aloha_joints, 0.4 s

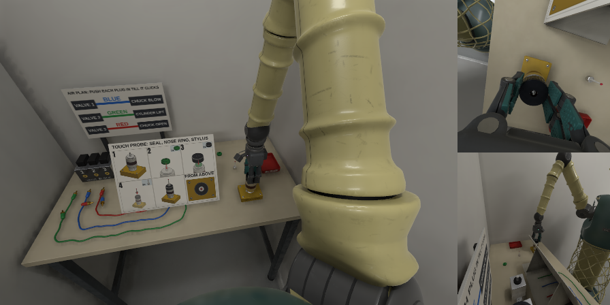R joints 147 21 -26 127 -7 -15 -86, 498 -498 129, 0 1 -100, 86 -51 0, 47. Torso joints 780. Base. Head -40 40. Camera 116 -55 738, 59 -49 -64, -64 -77 0
[2.573, 0.368, -0.458, 2.213, -0.115, -0.269, -1.509, 0.42, 0.780, 0.000, 0.000, 0.000, -0.690, 0.698]

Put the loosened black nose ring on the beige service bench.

[2.584, 0.381, -0.456, 2.212, -0.165, -0.276, -1.561, 0.34, 0.780, 0.000, 0.000, 0.000, -0.687, 0.697]
